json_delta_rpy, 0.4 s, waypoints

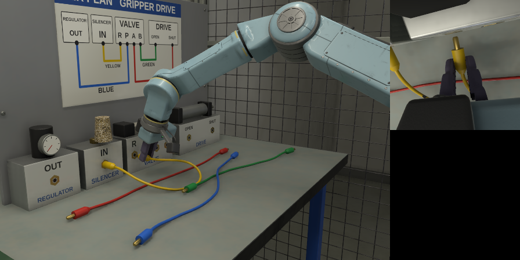R 781 28 56, 38 0 -92, 1 -100 0, 15. Base. Camera 140 681 324, 58 -79 -21, -81 -59 0

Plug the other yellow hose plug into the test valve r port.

{"arm": {"position": {"x": 17.1, "y": 0.3, "z": 0.8}, "rotation": {"roll": 0.1, "pitch": -0.1, "yaw": 0.0}, "grip": 0.00}}
